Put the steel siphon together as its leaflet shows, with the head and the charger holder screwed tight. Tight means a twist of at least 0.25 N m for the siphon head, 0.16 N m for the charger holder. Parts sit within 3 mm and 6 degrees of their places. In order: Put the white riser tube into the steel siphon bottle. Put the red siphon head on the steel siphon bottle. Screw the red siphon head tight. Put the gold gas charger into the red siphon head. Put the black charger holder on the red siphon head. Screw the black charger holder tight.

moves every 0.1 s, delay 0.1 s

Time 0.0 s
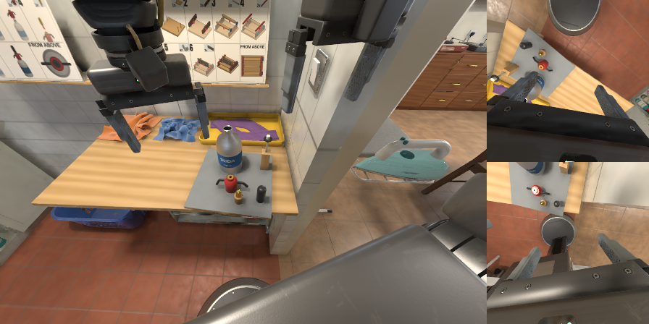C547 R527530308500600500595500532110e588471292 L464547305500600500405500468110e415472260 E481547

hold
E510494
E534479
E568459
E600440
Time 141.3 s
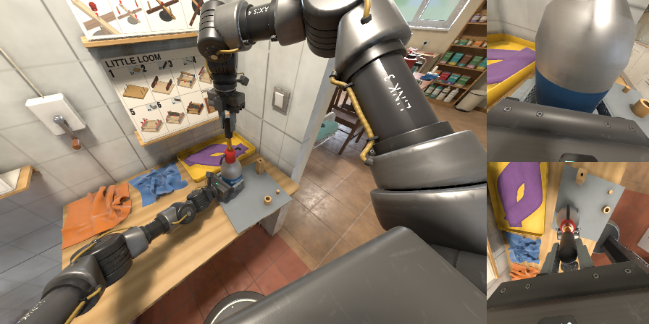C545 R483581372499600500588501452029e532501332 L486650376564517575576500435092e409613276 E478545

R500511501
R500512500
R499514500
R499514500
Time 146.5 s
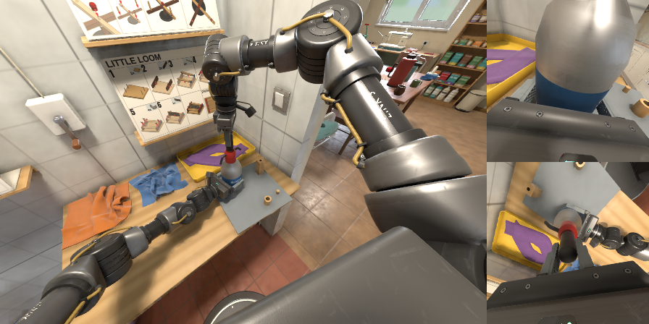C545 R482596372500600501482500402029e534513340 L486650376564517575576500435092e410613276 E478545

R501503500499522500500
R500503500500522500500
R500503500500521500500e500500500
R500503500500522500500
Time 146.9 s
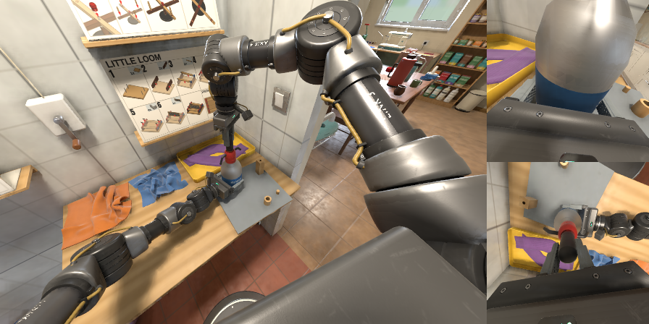C545 R482596372500600500458500409029e535514340 L486650376564517575576500435092e410613276 E478545

R500503500500522500500e501500500
R500503500500520500500
R500503500499514501500
hold
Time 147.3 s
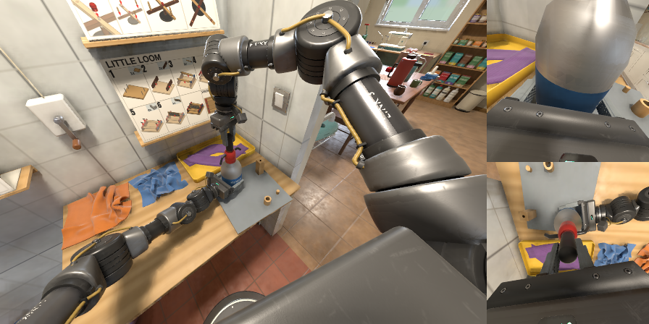C545 R482596372500600500433500426029e534514340 L486650376564517575576500435092e410613276 E478545

hold
R500503499500500500500
hold
hold
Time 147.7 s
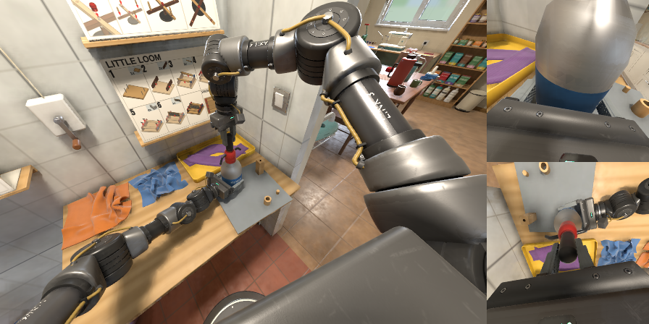C545 R482596372500600501431501428029e534514340 L486650376564517575576500435092e410613276 E478545

R500503500499508501500e501499500
R500503500499516500500
R500503500500521500500e500498499
R500503499500522500500
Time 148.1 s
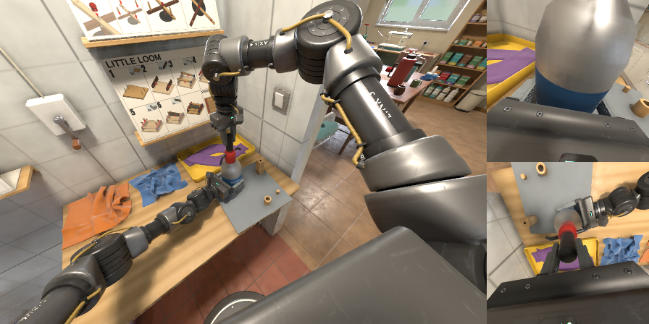C545 R482596372500600500424500435029e534514340 L486650376564517575576500435092e410613276 E478545

R500502499500522501500
R500502500500522500500e501502501
R500502500499522500500e500498499
R500502500500523500500
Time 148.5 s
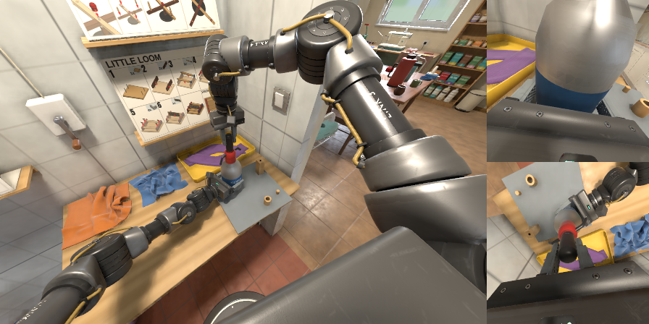C545 R482596372500600500407500462029e534514340 L486650376564517575576500435092e409613275 E478545

R500502500500523500500
R500502500500522500500
R500502500500522501500e500499500
R500502499500522500500
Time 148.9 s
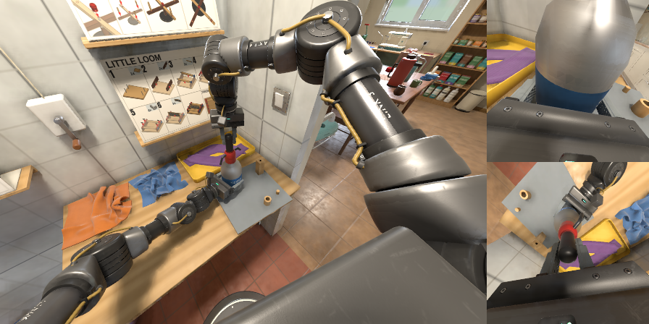C545 R482596372500600500400500491029e534514340 L486650376564517575576500435092e410613275 E478545

R500502499500522500500
R500502500500522500500
R500502500500522500500e500502501 L500501501
R499502500500523500500e499497498
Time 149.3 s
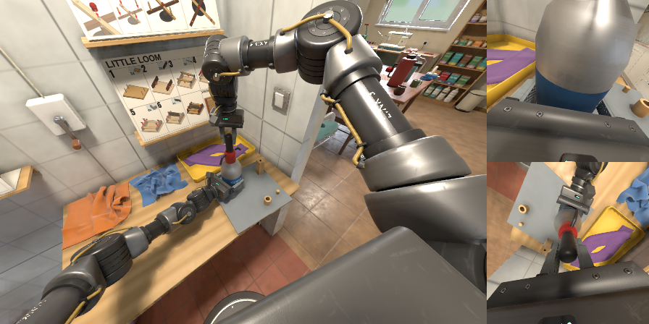C545 R482596372500600500402500519029e535514340 L486650376564517575576500435092e410613276 E478545

R499502499500522500500
R499502499500522500500
R500503500500522500500
R500503500500522501500e501500501
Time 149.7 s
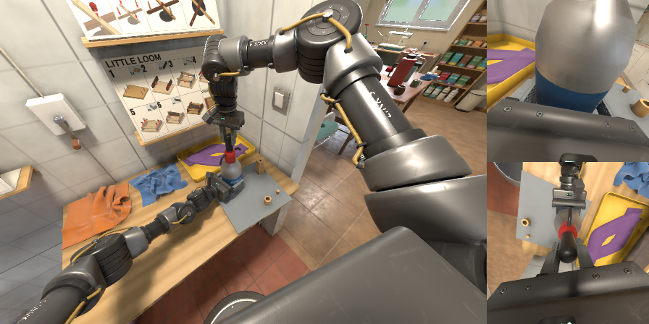C545 R482596372500600501410500544029e534514340 L486650376564516575576500435092e410613276 E478545

R500503500500522501500
R500503500500522500500e499498499
R500503500500522500500
R500502500500523500500
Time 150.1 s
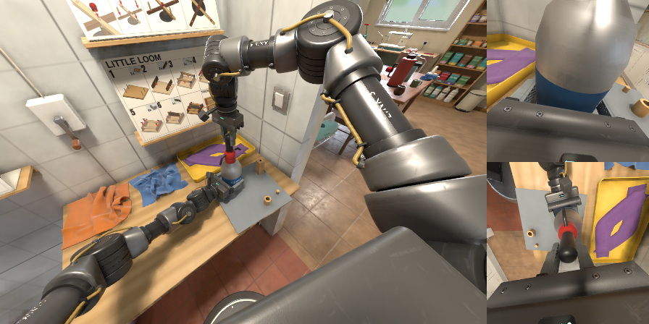C545 R482596372500600500429500570029e534513340 L486650376564517575576500435092e410613276 E478545

R500503500500522500500e500500500
R500503500500521500500
R500503500500514500500
hold
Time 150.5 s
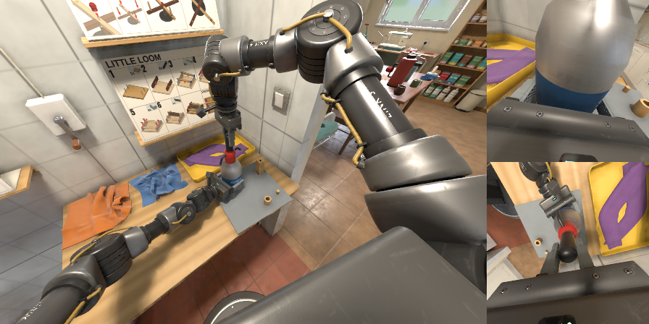C545 R482596372500600500448500586029e534513340 L486650376564517575576500435092e409613276 E478545

hold
hold
R499502500500508500500
R499502500500516500500
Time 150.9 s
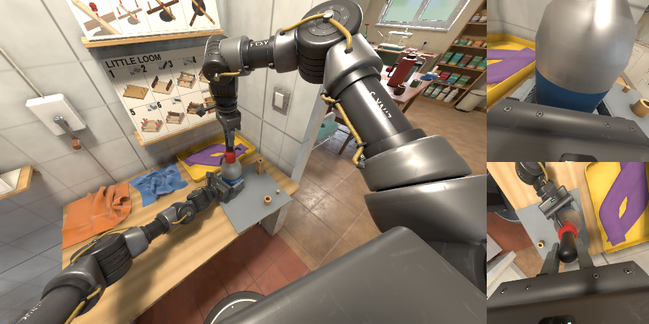C545 R482596372500600500454500589029e534514340 L486650376564517575576500435092e410613276 E478545

R499502500500521500500e499501500
R499502500500522500500e499496498
R499502500500522500500
R499502500500522500500
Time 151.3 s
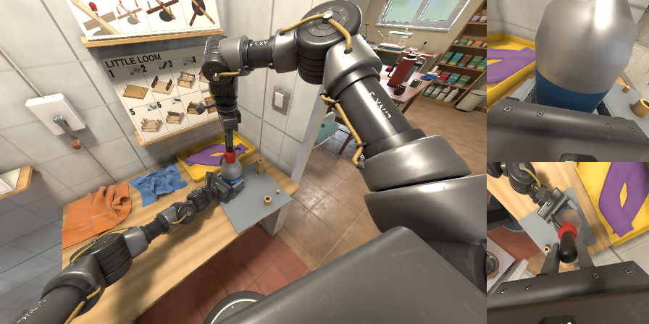C545 R482596372500600500479500598029e534513340 L486650376564517575576500435092e410613276 E478545

R500502500500522500500
R500502500500522500500e500500500
R500502500500522500500e499497498
R499502500500522500500
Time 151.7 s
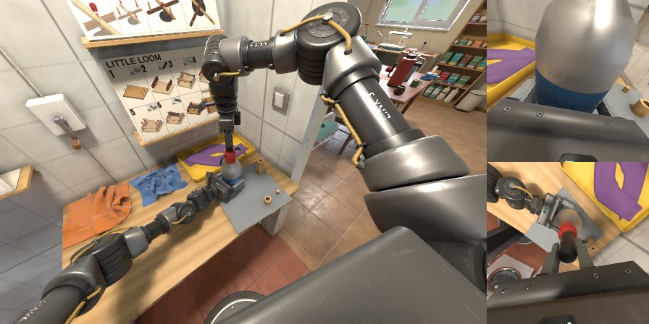C545 R482596372500600500507500600029e534514340 L486650376564517575576500435092e409613276 E478545

R499502500500523500500
R500502500500522500500
R500502500500522500500e499498499
R500502500500522500500
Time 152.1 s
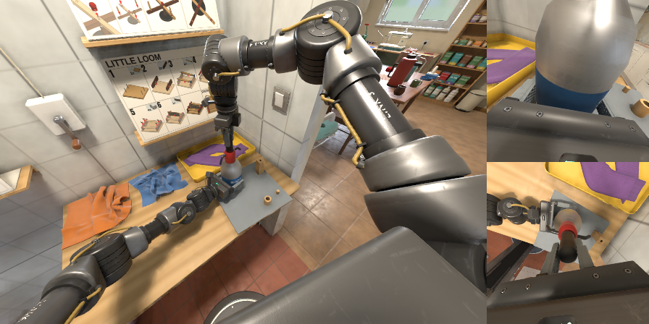C545 R482596372500600500536500593029e534514340 L486650376564517575576500435092e409613276 E478545

R500502500500522500500
R500502500500522500500
R500502501500522500500e499500500
R500501500500522500500e498496498
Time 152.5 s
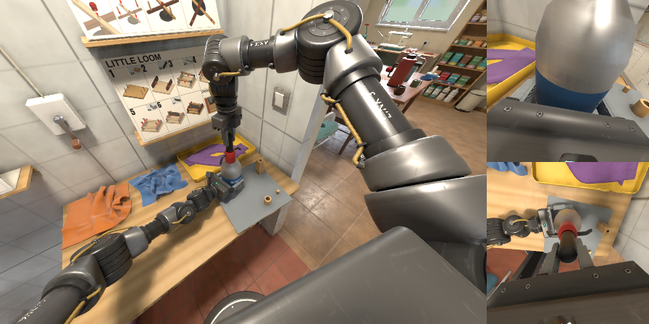C545 R482596372500600500561500579029e535514340 L486650376564517575576500435092e409613276 E478545

R500501500500522500500
R500501501500522500500
R500502501500522500500
R500502501500522500500
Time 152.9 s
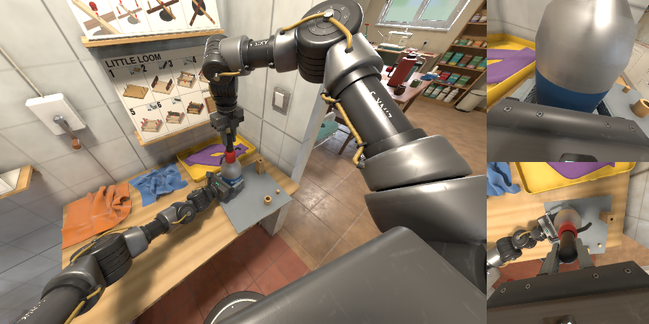C545 R482596372500600500581500559029e534514340 L486650376564517575576500435092e409613276 E478545

R500502501500522500500
R500502501500522500500e499501501
R500502501500522500500e499496498
R500502501500520500500
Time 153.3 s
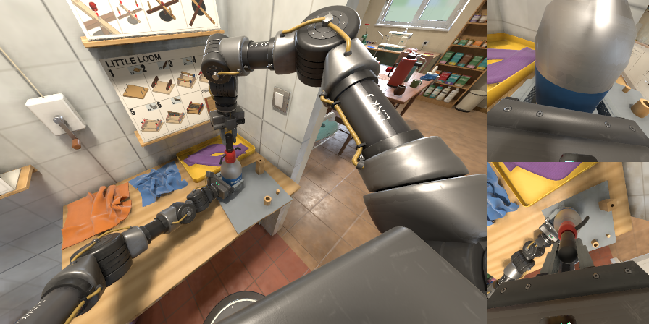C545 R482596372500600500593500536029e535515341 L486650376564517575576500435092e410613276 E478545

R500502501500513500500
R501502501500506500500
R501502501500502500500
hold
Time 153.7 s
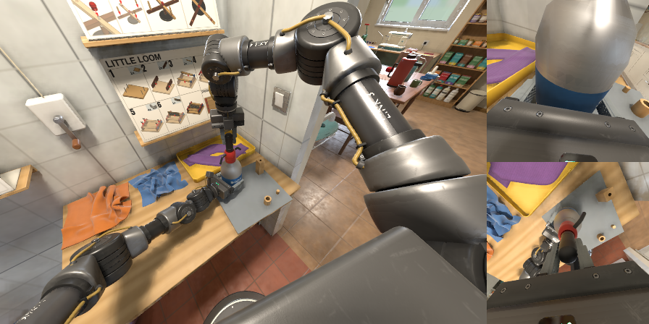C545 R482596372500600500598500518029e535514340 L486650376564517575576500435092e409613276 E478545

hold
R501501501500500500515
R501500500
hold
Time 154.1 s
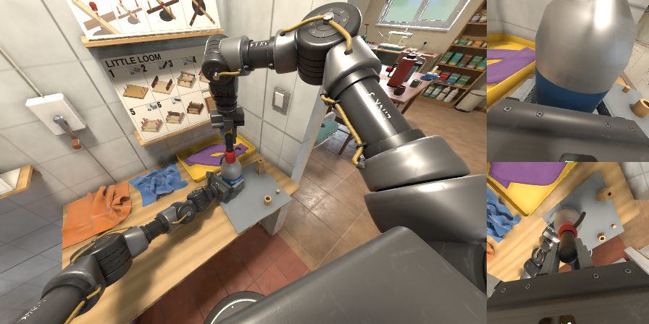C545 R482596372500600500599500517029e535514340 L486650377564517575576500435092e410613276 E478545

R500499500500499500500
R499499501500494500500
R499500501500486500500
R500500500500469500500e497491496
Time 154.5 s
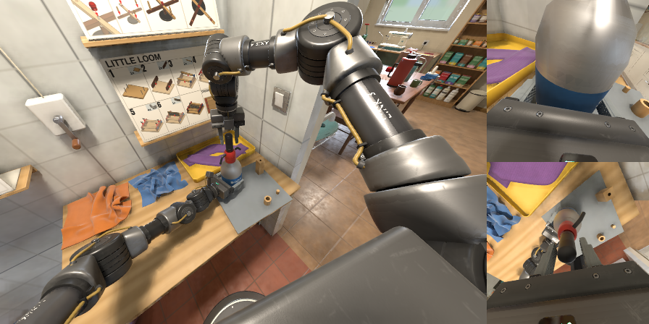C545 R483596372500600500598500520044e535514340 L486650376564517575576500435092e409613276 E478545

R500500500500453500500
R500500500500443500500
R500501500500441500500
R500500501500441500500
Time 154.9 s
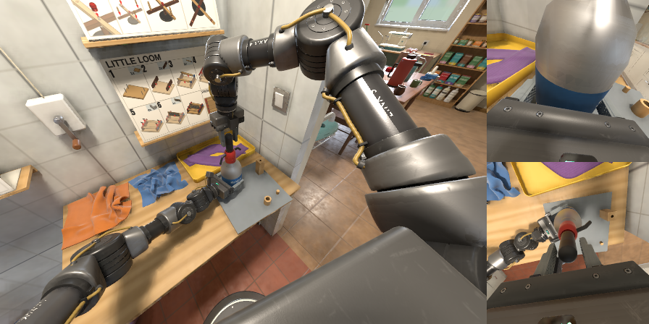C545 R482596372500600500574500567044e534511339 L486650377564517575576500435092e410613276 E478545

R500500501500440500500e499498499
R500500500500440500500
R501501500500440500500e501502501
R501501500501440500500e501501501
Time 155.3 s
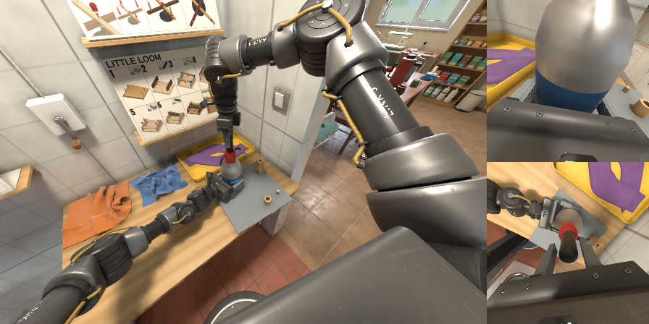C545 R482596372500600500505500600044e533510338 L486650376564517575576500435092e410613276 E478545

R500500500500440500500
R500500500500440500500e500500500
R499500500500440500500e500502501
R499500500500440500500
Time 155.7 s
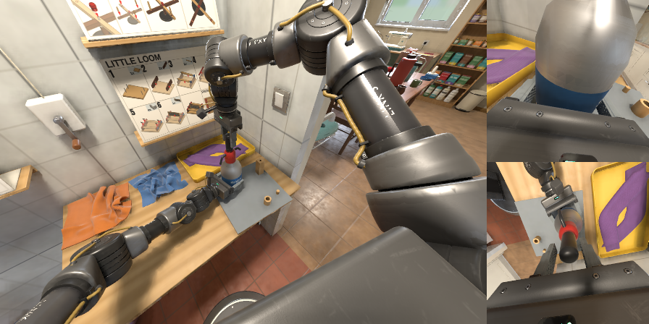C545 R482596371500600500425500566044e534510338 L486650376564517575576500435092e410613276 E478545

R500500501500440500500e500501501
R500500501500440500500
R500501501500440500500e502502501
R500501501500440500500e501500500
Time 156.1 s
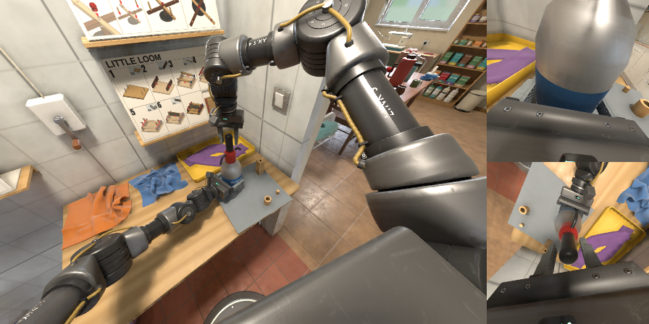C545 R482596372500600500400500493044e533509337 L486650376564517575576500435092e410613276 E478545

R500501500500440500500
R500500500500440500500e501500500
R500500500500440500500e501502501
R500500500500441500500e502502501
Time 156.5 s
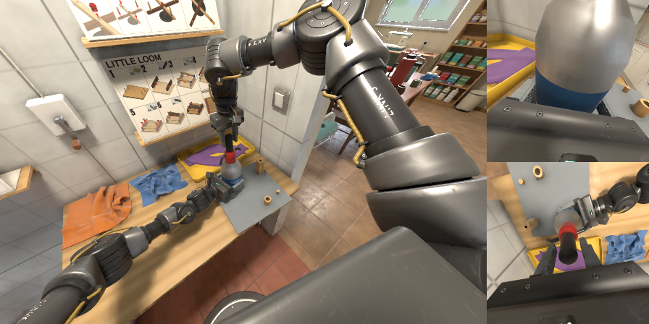C545 R482597371500600500435500424044e533510338 L486650377564517575576500435092e410613276 E478545

R501500501500440500500e501500500
R500500500500440500500e500500500
R500500500500440500500e500500500
R500501500500440500500e500502501
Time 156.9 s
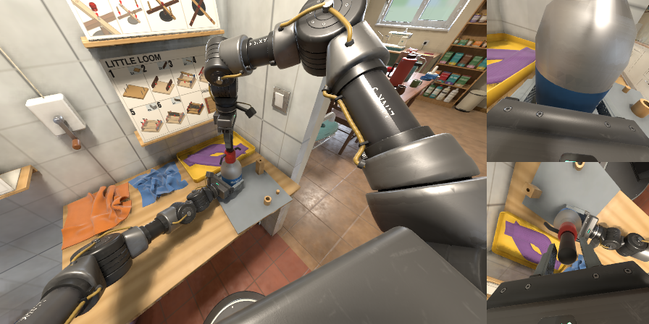C545 R483596372500600500498500400044e534510338 L486650376564517575576500435092e410613276 E478545

R501501501500440500500
R501500501499440500500
R500499501500443500500
R499499500500456500500
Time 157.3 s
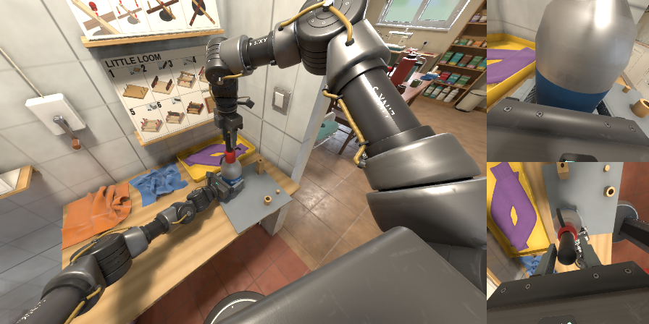C545 R483597372500600500570500428044e533508337 L486650376564517575576500435092e409613275 E478545

R500500500500473500500
R500500500500488500500
R500500501500496500500
hold
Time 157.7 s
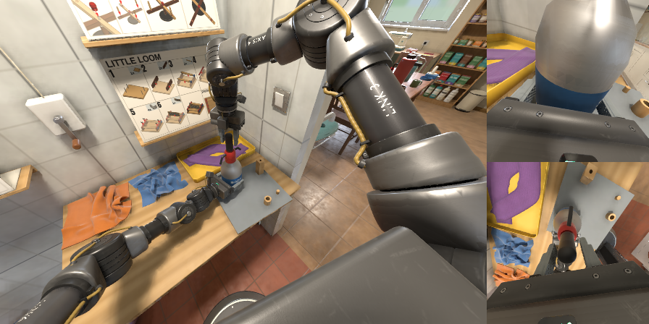C545 R483596372500600500594500465044e532506335 L486650376564517575576500435092e410613276 E478545

R500500500500500500495
R500501500
hold
R500500501500500500495
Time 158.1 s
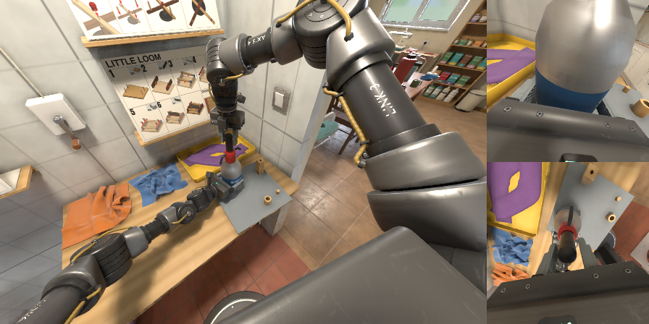C545 R483596372500600500594500465039e532506335 L486650376564517575576500435092e410613276 E478545

R500500500
R500500500500500500495
hold
R501500500500500500495
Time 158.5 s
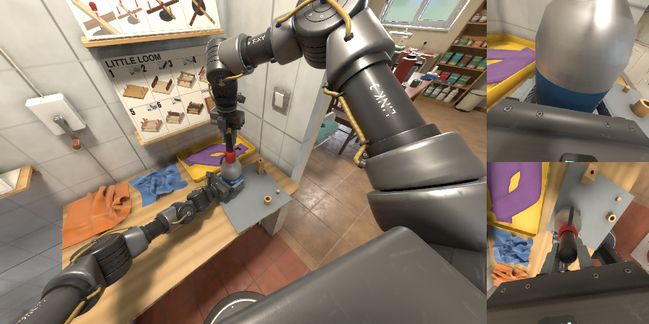C545 R482596372500600500594500465029e532506335 L486650376564517575576500435092e410613276 E478545

hold
R501500500500500500495
hold
hold
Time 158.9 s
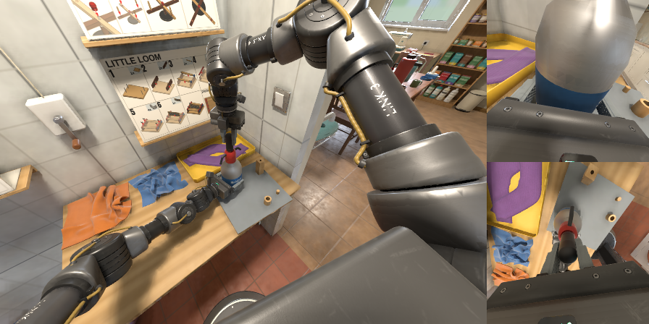C545 R483596372500600500594500465028e532506335 L486650376564517575576500435092e410613276 E478545

R500500500499508500500
R500500500499516500500
R500500500500521500500
R500500500500521500500
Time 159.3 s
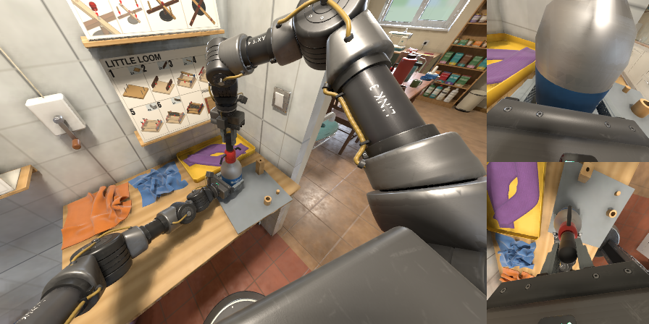C545 R482596372500600500587500451028e532507336 L486650376564517575576500435092e410613276 E478545

R500501500500521500500
R500501500500521500500
R501501500500521500500
R501500500500521500500
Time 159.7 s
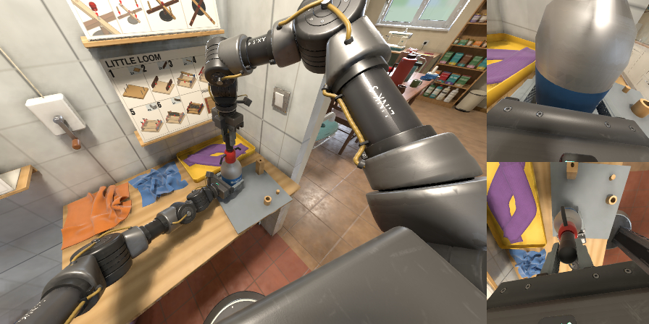C545 R482596372500600500570500428028e533508337 L486650376564517575576500435092e410613276 E478545

R500500500500521500500
R500500500500521500500
R500500500500521500500
R501500500500521500500
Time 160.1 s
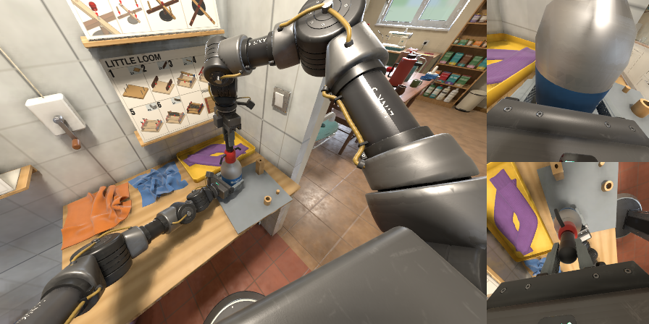C545 R482596372500600500547500412028e534510338 L486650376564517575576500435092e410613276 E478545

R500500499500521500500
R500500499500521500500
R500501499500521500500
R500501500499521500500
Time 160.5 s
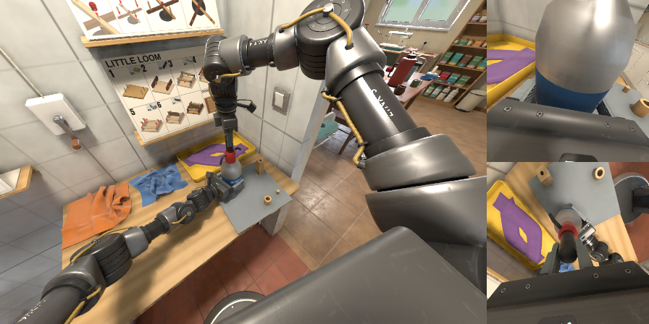C545 R482596372500600501521501402028e534512339 L486650376564517575576500435092e410613275 E478545

R500501500499521500500
R500501500500521500500
R500501499500521500500
R501501499500520500500
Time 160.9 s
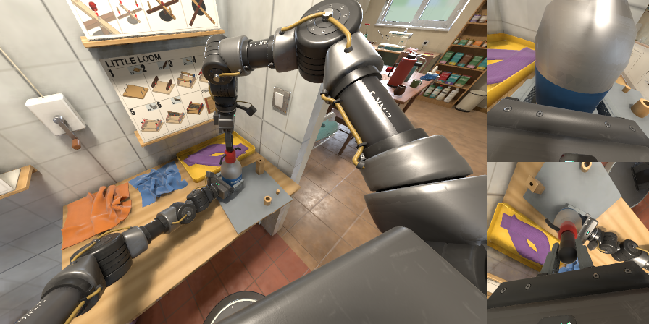C545 R482596372500600500497500400028e534513339 L486650376564517575576500435092e410613275 E478545

R501501500499513500500e501500500
hold
R500501500
R500501499500500500500
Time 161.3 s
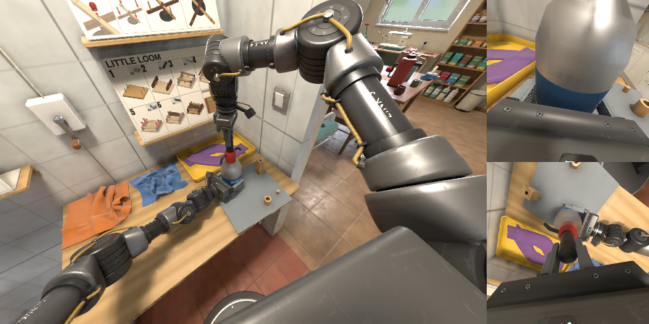C545 R482596372500600500481500402028e535513340 L486650376564517575576500435092e410613276 E478545

hold
hold
hold
R500501500499507500500
